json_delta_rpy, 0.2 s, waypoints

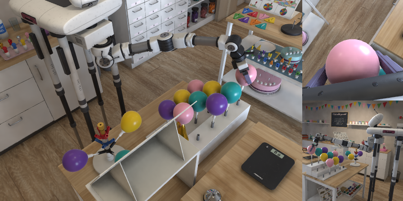R 938 371 1113, 38 26 -89, 60 -80 2, 106. Base. Camera 1250 -767 2004, -47 54 -70, 78 63 -5

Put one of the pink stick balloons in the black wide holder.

{"arm": {"position": {"x": 0.5, "y": -0.1, "z": 6.4}, "rotation": {"roll": 0.1, "pitch": 0.1, "yaw": 0.1}, "grip": 0.91}, "base": {"forward": 0.0, "left": 0.1, "turn_left": 0.0}}
